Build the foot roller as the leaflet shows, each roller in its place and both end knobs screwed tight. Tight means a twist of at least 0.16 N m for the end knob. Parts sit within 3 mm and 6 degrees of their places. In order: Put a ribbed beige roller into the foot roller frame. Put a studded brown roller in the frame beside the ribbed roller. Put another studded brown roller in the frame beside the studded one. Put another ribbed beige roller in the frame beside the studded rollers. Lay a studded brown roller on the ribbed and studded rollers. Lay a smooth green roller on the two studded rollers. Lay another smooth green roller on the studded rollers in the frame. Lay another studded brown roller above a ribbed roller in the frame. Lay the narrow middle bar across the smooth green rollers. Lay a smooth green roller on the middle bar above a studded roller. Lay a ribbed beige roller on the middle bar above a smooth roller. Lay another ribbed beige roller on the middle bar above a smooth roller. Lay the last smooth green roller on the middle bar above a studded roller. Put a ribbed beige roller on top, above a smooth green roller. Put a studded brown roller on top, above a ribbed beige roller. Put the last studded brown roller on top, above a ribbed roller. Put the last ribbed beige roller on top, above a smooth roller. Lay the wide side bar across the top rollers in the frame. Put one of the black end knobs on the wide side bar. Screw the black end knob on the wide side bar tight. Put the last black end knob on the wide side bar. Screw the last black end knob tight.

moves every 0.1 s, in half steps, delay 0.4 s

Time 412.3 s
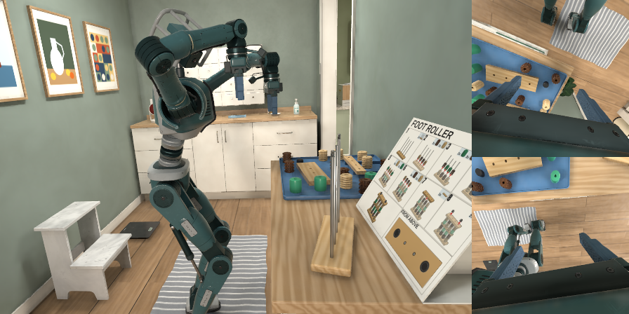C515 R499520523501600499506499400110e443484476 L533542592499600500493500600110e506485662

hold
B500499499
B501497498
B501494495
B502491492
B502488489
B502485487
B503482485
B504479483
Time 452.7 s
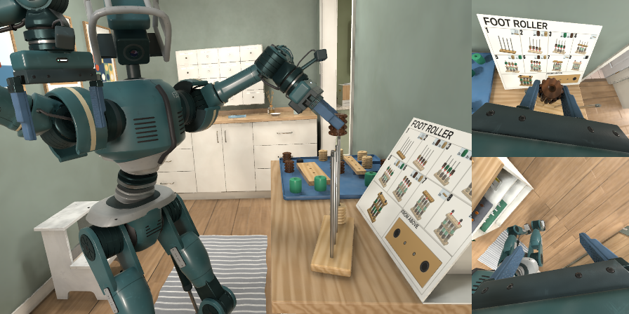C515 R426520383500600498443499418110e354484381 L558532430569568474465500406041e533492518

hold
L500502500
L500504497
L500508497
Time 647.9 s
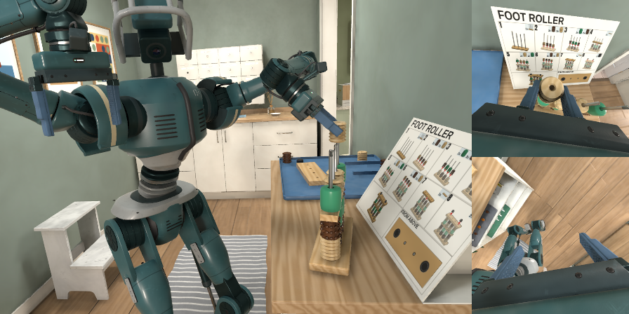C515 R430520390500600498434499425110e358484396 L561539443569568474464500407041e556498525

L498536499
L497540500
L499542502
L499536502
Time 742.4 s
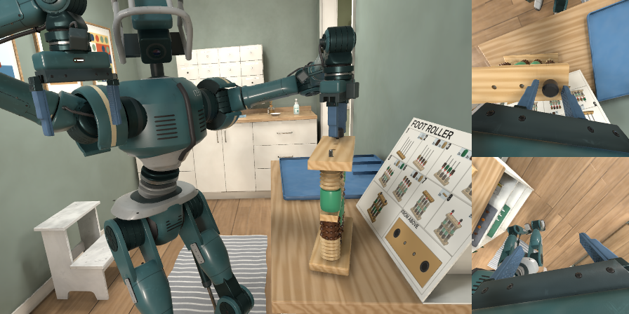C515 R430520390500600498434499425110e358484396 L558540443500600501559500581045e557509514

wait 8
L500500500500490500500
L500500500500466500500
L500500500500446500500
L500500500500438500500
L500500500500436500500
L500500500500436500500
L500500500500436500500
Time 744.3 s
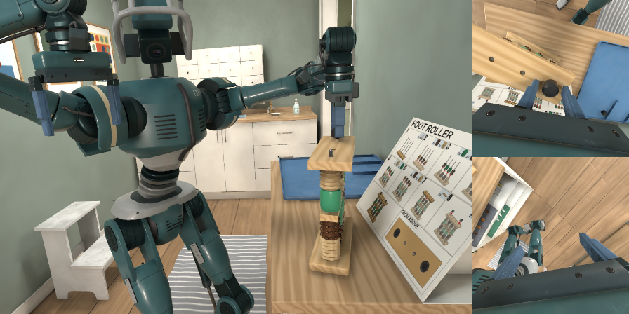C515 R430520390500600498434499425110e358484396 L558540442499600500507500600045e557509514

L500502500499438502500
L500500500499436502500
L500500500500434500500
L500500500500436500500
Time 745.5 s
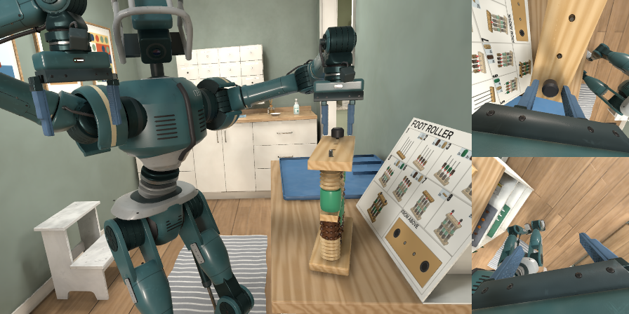C515 R430520390500600498434499425110e358484396 L559540442499600499403499524045e557507515

L500500500500438500500
L500500500500436500500
L500500500500436500500
L502500501500436500500
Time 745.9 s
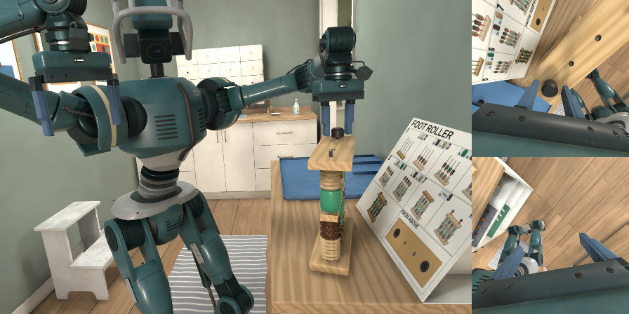C515 R430520390500600498434499425110e358484396 L559540442500600499404499472045e557507515

L502500501500446500500
L500500500502470501500
hold
hold
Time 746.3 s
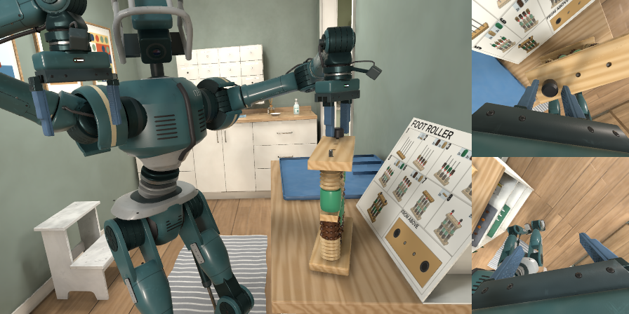C515 R430520390500600498434499425110e358484396 L559540443501600498426499432045e557506516

hold
hold
hold
hold
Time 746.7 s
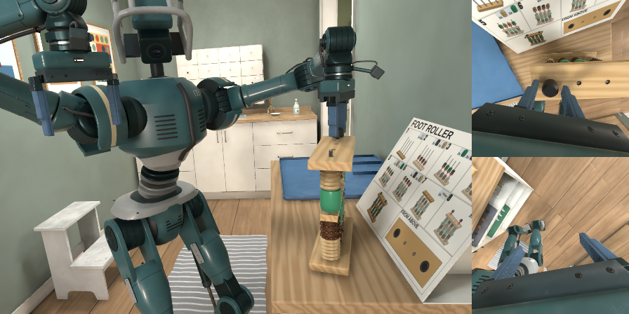C515 R430520390500600498434499425110e358484396 L560540443500600499441500419045e557506515

L500500500500500500496
hold
L500500500500500500496
hold
L500500500500500500496
hold
L500500500500500500496
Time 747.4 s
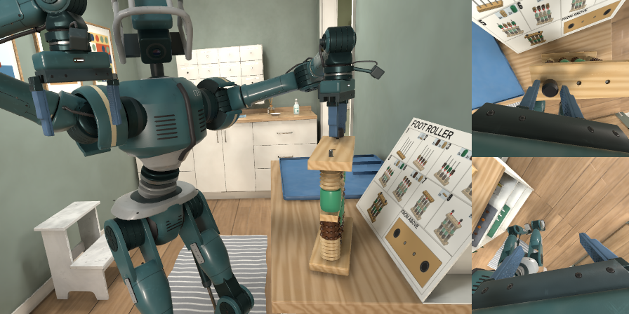C515 R430520390500600498434499425110e358484396 L560540443500600499441500419038e557506515

hold
L500500500500500500496
hold
hold
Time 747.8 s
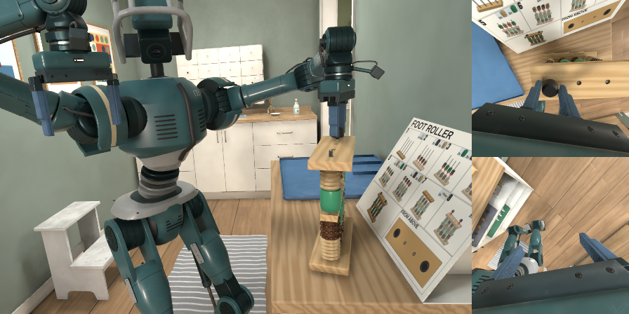C515 R430520390500600498434499425110e358484396 L560540443500600499441500419030e557506515

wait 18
L500500500500504500500
L500500500498516499500
L500500500498528499500
L500500500500532500500
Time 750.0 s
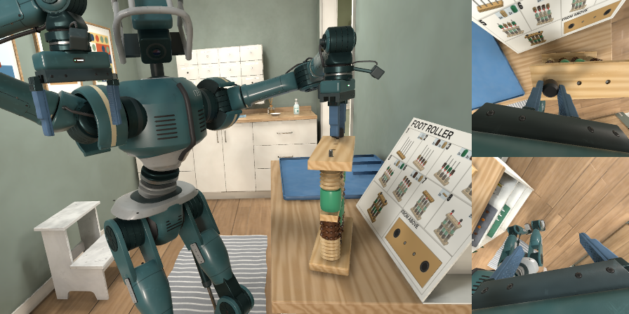C515 R430520390500600498434499425110e358484396 L560540443500600499441500419029e557506515

L500500500500532500500
L500500500500532500500
L500500500500532500500
L500500500500532500500
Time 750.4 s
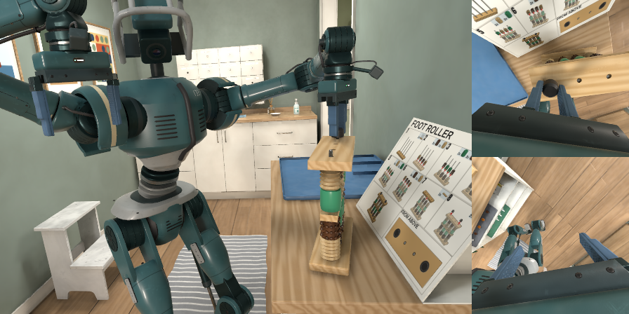C515 R430520390500600498434499425110e358484396 L560540443500600499428500430029e557506516

L500500500500532500500
L500500500500532500500
L500500500500532500500
L500500500500532500500
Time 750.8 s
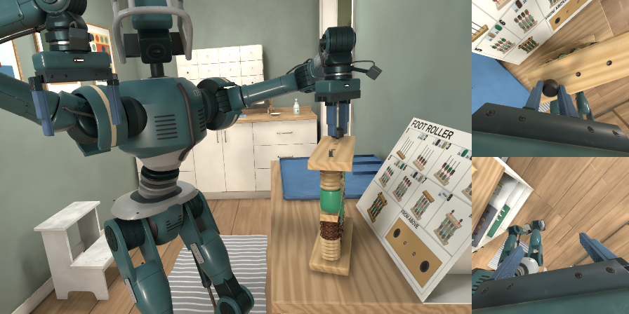C515 R430520390500600498434499425110e358484396 L560540443500600499414500449029e557507515

L500500500500532500500
L500500500500532500500
L500500500500532500500
L500500500500532500500
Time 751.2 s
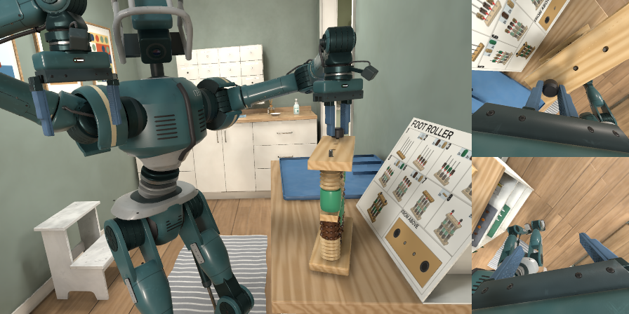C515 R430520390500600498434499425110e358484396 L560540442500600499405500470029e557507515

L500500500500532500500
L500500500500532500500
L500500500500526500500
L500500500500514500500
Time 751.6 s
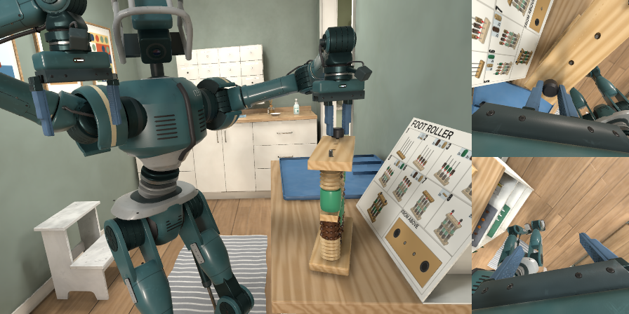C515 R430520390500600498434499425110e358484396 L559540442500600499401500490029e557508515

hold
hold
L500500500500512500500
L500500500500540500500
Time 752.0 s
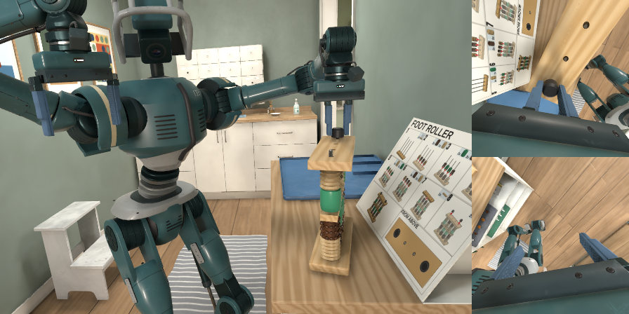C515 R430520390500600498434499425110e358484396 L559540442499600499401499511029e557508515

L500500500500564500500
L500500500500572500500
L500500500500574500500
L500500500500574500500
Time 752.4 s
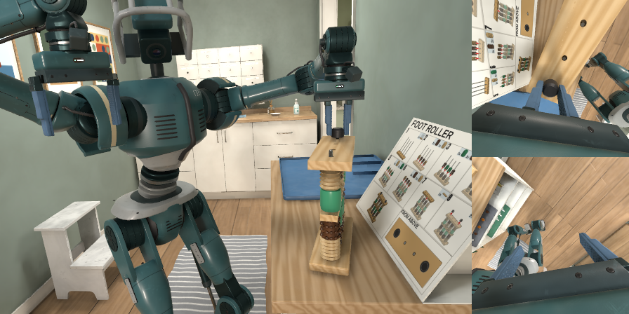C515 R430520390500600498434499425110e358484396 L559540442499600499403500523029e557509515

L500500500500574500500
L500500500500576500500
L500500500500576500500
L500500500500574500500
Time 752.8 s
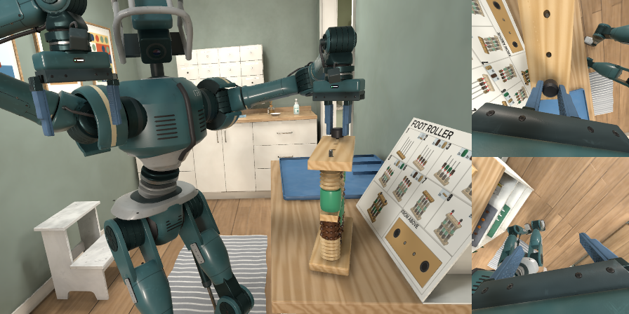C515 R430520390500600498434499425110e358484396 L559540442499600499428500569029e558510514

L500500500500574500500
L500500500500574500500
L500500500500576500500
L500500500500576500500
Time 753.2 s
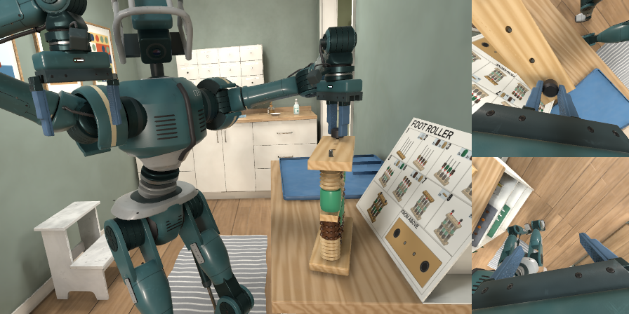C515 R430520390500600498434499425110e358484396 L558540442499600500474500597029e558511514

L500500500500576500500
L500500500498574499500
L500500500498574499500
L500500500500574500500
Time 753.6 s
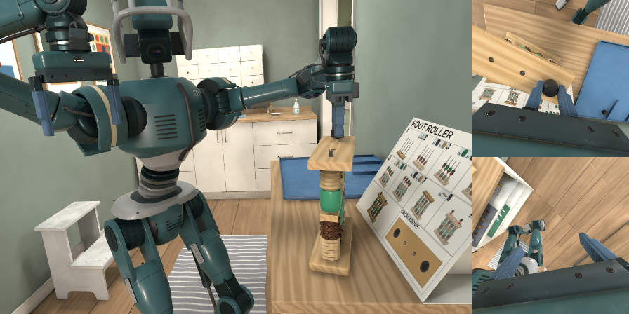C515 R430520390500600498434499425110e358484396 L558540443499600501528500596029e558511513

L500500500500564500500
L500500500500538500500
hold
hold
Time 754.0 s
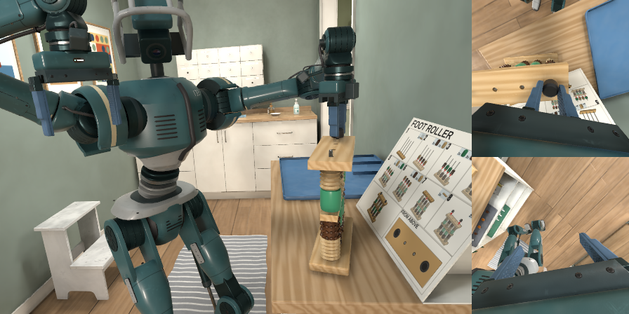C515 R430520390500600498434499425110e358484396 L558540443500600501568500573029e558512513

L500500500500500500516
hold
hold
hold
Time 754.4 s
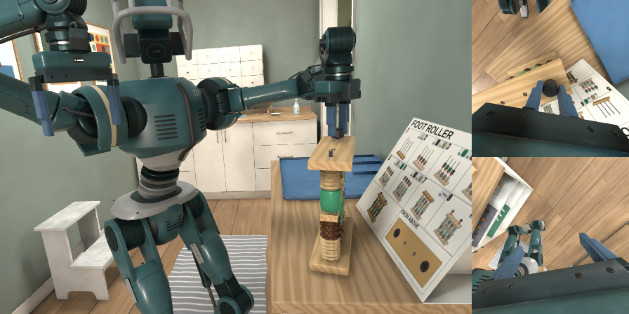C515 R430520390500600498434499425110e358484396 L558540443500600501583500555029e558512513

hold
hold
hold
hold
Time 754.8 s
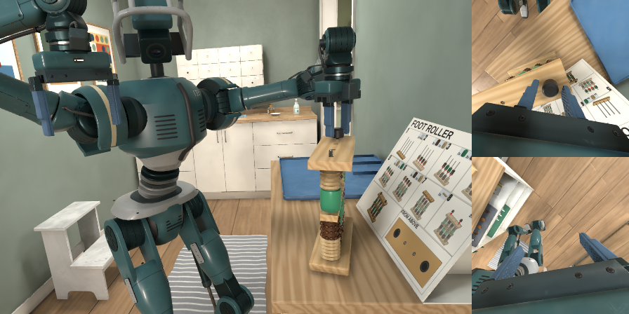C515 R430520390500600498434499425110e358484396 L558540443500600501583500555045e558512513

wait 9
L500500500500490500500
L500500500500466500500
L500500500500446500500
L500500500500436500500
L500500500500436500500
L500500500500436500500
L500500500500436500500
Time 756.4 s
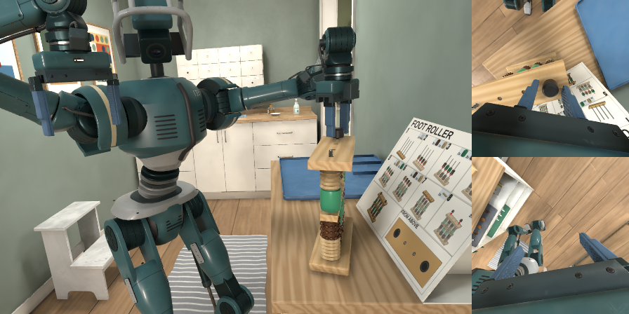C515 R430520390500600498434499425110e358484396 L558540443500600501570500572045e558512513

L500500500500436500500
L500500500500436500500
L499500502500436500500
L499500502499436502500
